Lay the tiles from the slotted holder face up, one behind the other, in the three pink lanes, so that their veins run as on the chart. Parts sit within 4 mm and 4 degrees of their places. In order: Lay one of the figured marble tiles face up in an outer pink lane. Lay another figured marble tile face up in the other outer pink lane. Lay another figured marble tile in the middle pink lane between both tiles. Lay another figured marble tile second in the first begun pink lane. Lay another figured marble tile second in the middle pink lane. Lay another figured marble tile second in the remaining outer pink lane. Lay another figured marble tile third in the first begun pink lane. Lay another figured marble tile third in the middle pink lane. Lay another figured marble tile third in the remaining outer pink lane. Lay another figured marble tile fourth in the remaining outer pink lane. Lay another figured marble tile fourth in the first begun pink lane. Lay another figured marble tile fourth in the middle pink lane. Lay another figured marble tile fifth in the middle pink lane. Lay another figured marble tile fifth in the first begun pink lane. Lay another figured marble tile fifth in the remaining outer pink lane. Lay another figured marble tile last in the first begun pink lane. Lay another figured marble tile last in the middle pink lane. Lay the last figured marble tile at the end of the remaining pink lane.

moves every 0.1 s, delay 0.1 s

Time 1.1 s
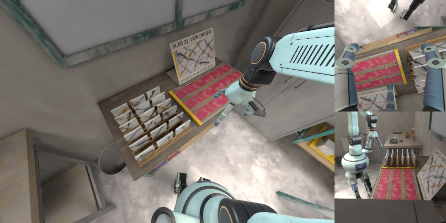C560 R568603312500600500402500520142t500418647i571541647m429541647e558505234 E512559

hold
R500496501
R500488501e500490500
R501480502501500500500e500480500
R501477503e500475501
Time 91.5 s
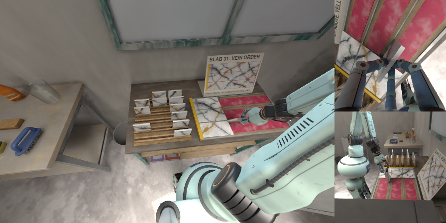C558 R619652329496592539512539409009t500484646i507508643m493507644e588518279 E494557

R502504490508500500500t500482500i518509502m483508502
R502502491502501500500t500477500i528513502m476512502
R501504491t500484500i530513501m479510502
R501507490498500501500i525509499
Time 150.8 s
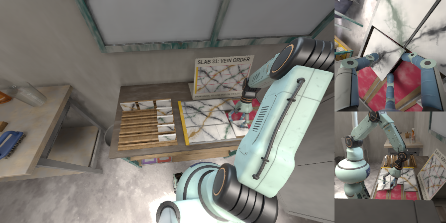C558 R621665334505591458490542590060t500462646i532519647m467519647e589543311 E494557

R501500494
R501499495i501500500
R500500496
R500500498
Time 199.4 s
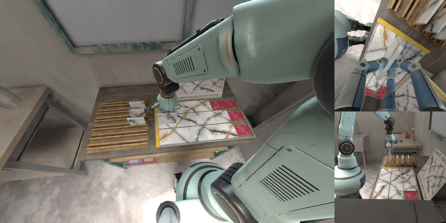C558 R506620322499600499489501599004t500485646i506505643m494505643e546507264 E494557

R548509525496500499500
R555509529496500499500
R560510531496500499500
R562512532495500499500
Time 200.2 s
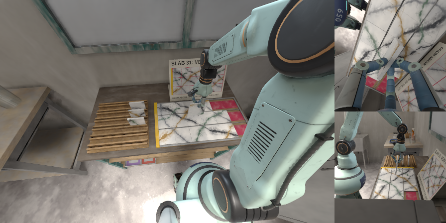C558 R555630347500599485489515598004t500485646i506505643m495505643e556517289 E494557

R559511531496500498500
R558511531496500498500t500523487
R556512530496500499500
R554515528496500499500
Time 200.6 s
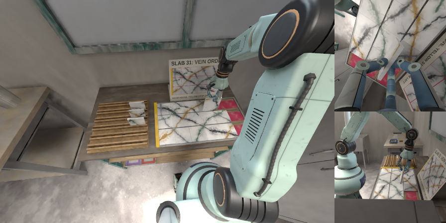C558 R580635361501598479489522597004t500486646i505506643m495506643e567528304 E494557

R545517523497500498500
R534517518
R519514510499500499500
R507511504i481486484
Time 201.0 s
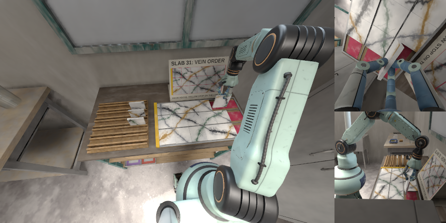C558 R598642370502597474490526596004t500486646i505506643m495506643e575540314 E494557

R502506502m518486484
Rt500522487
Ri482486484
hold
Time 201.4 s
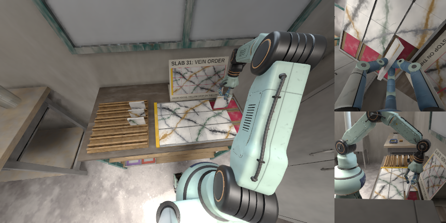C558 R599645370503597474490526596004t500486646i505506643m495506643e575541315 E494557

R499500500
R498504499498499500500
R498508498497499501500
R496510498
R495509497499500500500
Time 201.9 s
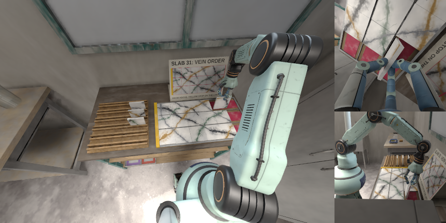C558 R598648370502596471489529595004t500486646i505506643m495506643e575543316 E494557

R496506497
R498506498
R499504501498500500500t500511493i492492492m508492492
R499502504496500500500t500490499i513504501m487504501
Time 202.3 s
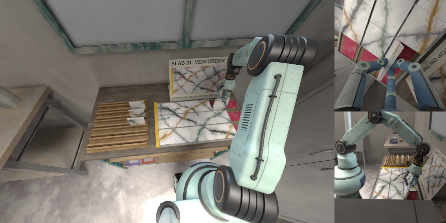C558 R597651369502596471489529595004t500486646i505506643m495506643e575544317 E494557

R499502506493500500500t500477501i527512504m473512504
R499502507492500499500t500477501i529514505m470514505
R499503507t500481501i521512503m478512503
R499503508t500492500
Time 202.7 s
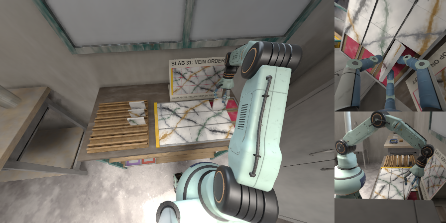C558 R596651372503592462489539592059t500462646i532518647m468519647e575552322 E494557

R498505510501500500500m494503500
R498508512502500499500i501500500
R498512512502501499500
R499516509
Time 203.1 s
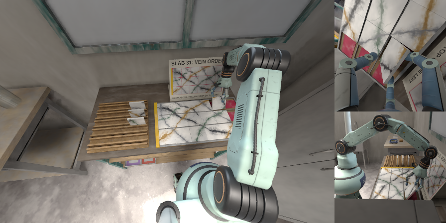C558 R596654376504593463490537592068t500459646i535521647m462522647e574557325 E494557

R500518507501500500500m501499500
R500519505
R500517503m502498500
R500513503
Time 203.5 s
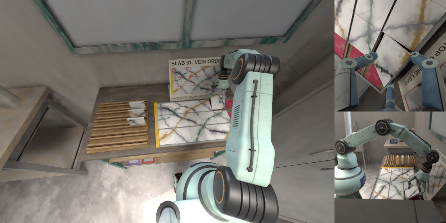C558 R595663379504593464490537593068t500459646i535521647m463522647e575563328 E494557

R499508505m502498500
R499505506m502497500
R499503506
R499501506
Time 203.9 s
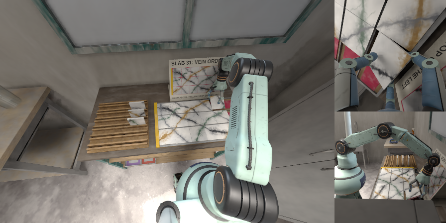C558 R595666382504593464490537593066t500459646i535521647m464520647e575567329 E494557

R500499507m501498499
R500500506
R499500506m501500500
R499500505m499501500
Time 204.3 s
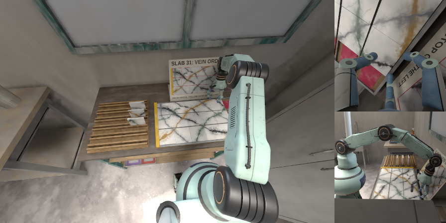C558 R595666384504593464490536593065t500459646i536520647m465519646e574570330 E494557

R500500501
R500500496m499501500
R501500494
R501500494
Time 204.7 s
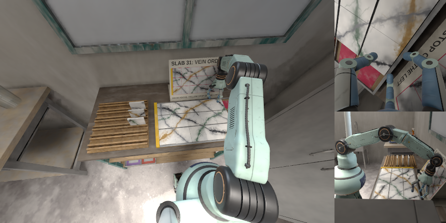C558 R595666384504593464490536593066t500459646i536520647m465520646e575569330 E494557

R500500496
R500500497
hold
hold
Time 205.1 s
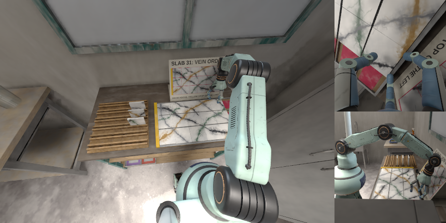C558 R595666382504593464490536593066t500459646i535522647m465520646e575568329 E494557

hold
R500494501
R499488503t500505500i496496499m504498500
R497487503t500506499i492495498m507496499
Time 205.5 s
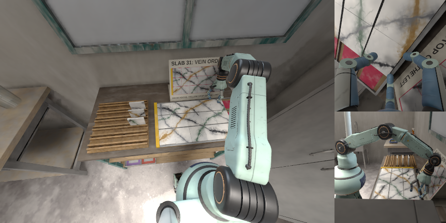C558 R595663383504593464490536593064t500460646i535520647m465520646e574567329 E494557

R493490500501500500500t500513497i483490495m517490496
R483489498t500504500i497498500m504498500
R471487496502500500500t500503501i499499502m502499501
R457487494503500500500t500501502i501501503m499501502
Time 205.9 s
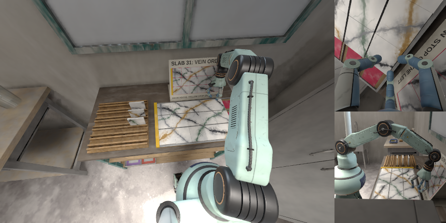C558 R585657382504594467490534594046t500468646i527515646m474515646e570560327 E494557

R447488492504500501500t500503501
R440490491504500501500t500505499i493496498m507496498
R439491490504500501500t500501500i499499500m500500501
R438491490505500501500m499500501
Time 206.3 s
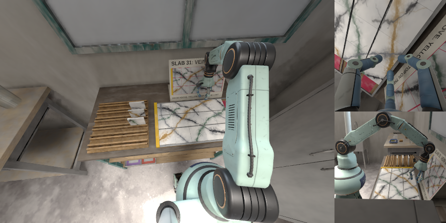C558 R562654378504596472490528595037t500472646i523513646m478513645e557548322 E494557

R439490490505500501500
R437491491504500501500
R437492493504500501500i501501500
R436492493505500501500
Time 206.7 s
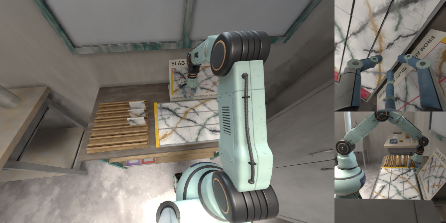C558 R535650374503598479489521597041t500471647i524514647m475514647e544541316 E494557

R436491492505500501500
R436490491504500502500
R437491490504500502500
R437492491505500501500
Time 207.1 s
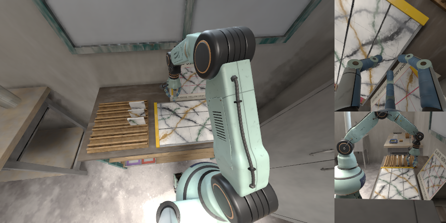C558 R507646370502599486489514598042t500471647i525515647m475514647e532538310 E494557

R435492491505500501500
R436492492504500501500
R438491492504500501500
R438491491505500501500
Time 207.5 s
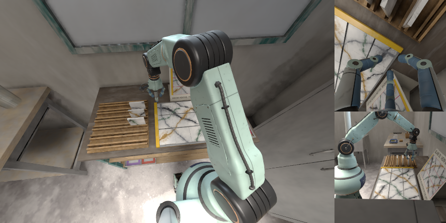C558 R479642367502600493489507599042t500471647i525515647m475514647e519539306 E494557

R439493490505500501500
R447497492504500501500
R457499495503500501500
R472501497
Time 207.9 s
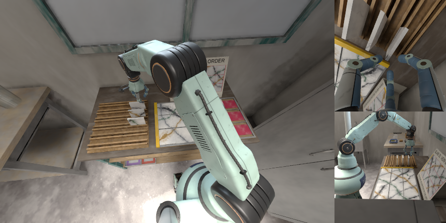C558 R454640363501600499489501599042t500471647i525515647m475514647e508545303 E494557

R486502498501500501500
R495501499
hold
hold
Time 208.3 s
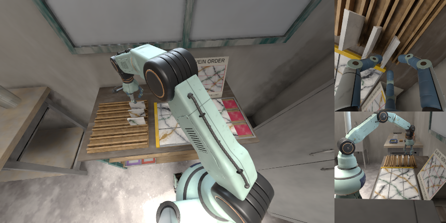C558 R451641363500600500489500599042t500471647i525515647m475514647e505546303 E494557

hold
R500507500
R500515500
R500522500
R500524500t500506500i495497500m506497500
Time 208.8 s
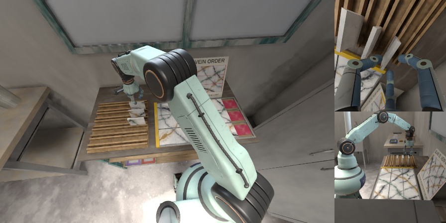C558 R451645362500600500489500599042t500471647i525515647m475514647e504548304 E494557

R500519500t500512500i490494500m511494500
R500511499t500512500i490494500m511494500
Rt500512500i489494500m512493500
Rt500503499i496498498m505497498
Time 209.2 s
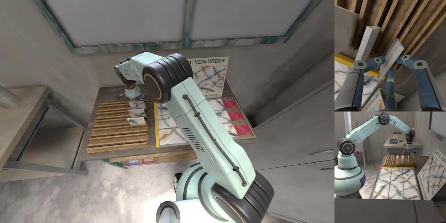C558 R451652362500600500489500599020t500483647i516509647m484509647e504551305 E494557

R500500500t500510495i487492493m514492492
Rt500518489i479487485m522486483
R500499500t500523486i476485482m524484481
R500495500t500524485i482486486m517485485
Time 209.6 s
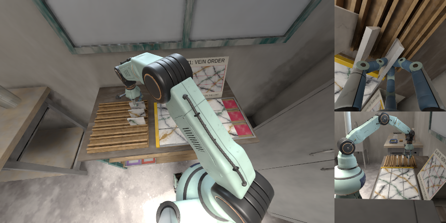C558 R451652362500600500489500599005t500485646i506506643m495506643e504551305 E494557

R501488500t500525485
R501476500t500524485i480486484m516485486
R501463500m516484487
R504455500500502501500
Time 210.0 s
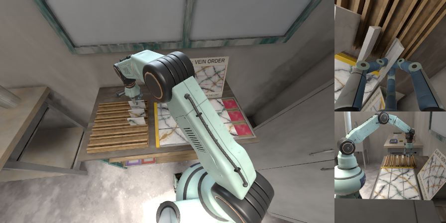C558 R452643362500600500489500599004t500486646i506506643m495506643e506546303 E494557

R509452499500505501500
R522461496501511500500m516483485
R535473492501517500500
R548486489501524500500m515482486
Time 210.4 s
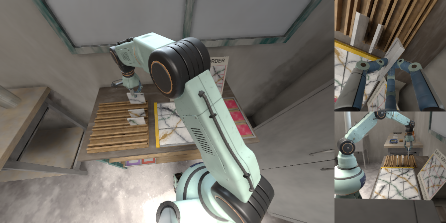C558 R459627361499600501501499600004t500486646i505506643m495506643e514534297 E494557

R559497487502531500500
R563503486502533501500
R565504486502533502500
R566505485502534502500t501524485m514482486
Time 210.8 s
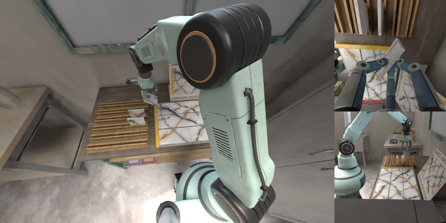C558 R484626356498600505546496589004t500486646i505506643m494505644e530520288 E494557

R566505485502534501500
R566504485502533502500t501524486m513481487
R565503485502533502500
R565504486502533503500
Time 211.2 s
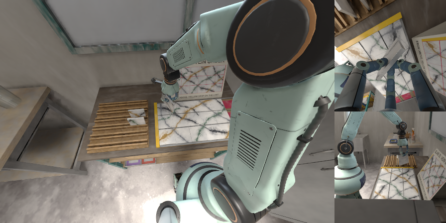C558 R514629350498600509584497554004t500486646i505506643m494505644e543513279 E494557

R566505486502533503500
R566505485502534503500t501524486i483486485m513482488
R564505485502533503500
R566505485502534504500t501523486i485487486m521488483
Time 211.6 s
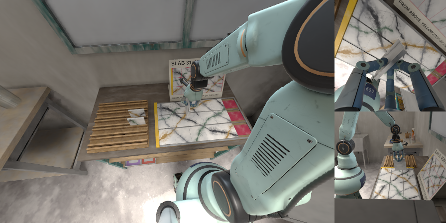C558 R546632343497599514600503499004t500485646i503506642m492504644e553509272 E494557

R566505487502533504500t501523486i486487487
R567507487502533505500t501523486
R567507487502533505500t501522487m520488484
R567506487502533505500t501522487i486487487
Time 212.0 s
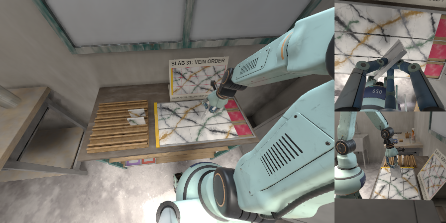C558 R575634337497598519587512451004t500485646i503506642m493505644e561508269 E494557

R568506485502533506500t501522487
R568506485501533506500t501522487
R567506486501533506500t501522487
R565507488502532506500t501522487
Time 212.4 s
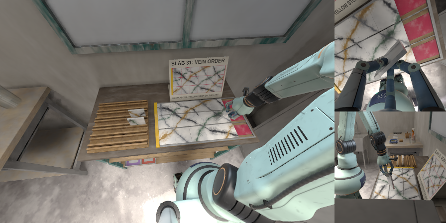C558 R601637331497597522555520419004t500485646i503506642m493505644e572510272 E494557

R561509490502529506500t501522486
R550511491501524505500t501522486
R536513493500517504500t501522487m520487483
R520513496500510502500t501522487i485486487m521487483
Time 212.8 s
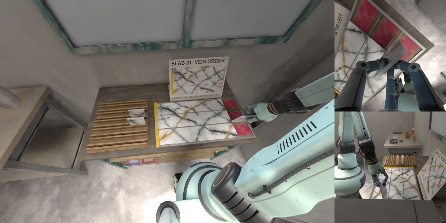C558 R626642326497597525514525404004t500486646i503507642m493505644e585515275 E494557

R508510499501504500500t501523486i484486486m521487482
R502505500t501523486
Rt501523486
Rt501523486
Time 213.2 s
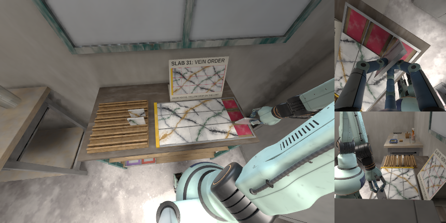C558 R629645326497597526511526404004t500486646i503507642m493505644e587516277 E494557

Rt501523486m522486482
Rt501523486
R500499501500498500500t501523486
R500500501501495500500t501523486
R500501501502492499500t501523486
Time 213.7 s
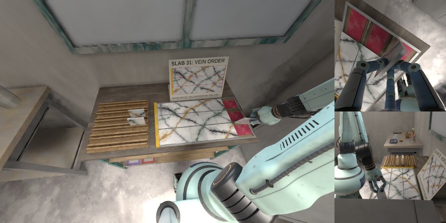C558 R628645326496596527516527405004t500486646i503507642m493505644e588517277 E494557

R499502500503490499500t501523486
R499501500503492500500t501523486
R500501500502494500500t501523486
Rt501523486
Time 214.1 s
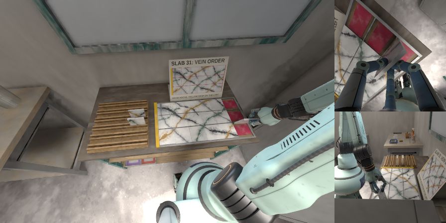C558 R628646327494595529526530408004t500486646i503507642m493505644e589517277 E494557

Rt501523486
Rt501523486
Rt501523486
R499500500500499500500t501523486
R499503500t501523486
R498506500501499500500t501523486
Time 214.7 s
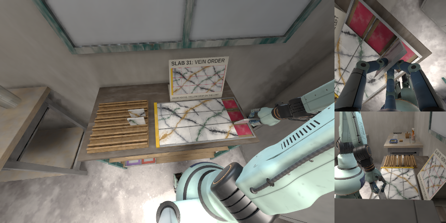C558 R628647327494595529527530408004t500486646i503507642m493505644e590518277 E494557

R497506500t501523486
R497504500t501523486
R496502500t501523486
R496502501t501523486
